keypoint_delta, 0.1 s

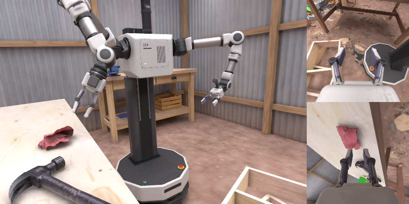R -265 159 630, -41 83 -37, 87 47 11, 30. L 332 278 1137, -69 43 -59, -65 0 76, 70. Camera 1035, -1 22 98, 100 6 0

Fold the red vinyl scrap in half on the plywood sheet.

R484491493506511513511503501 L500500500
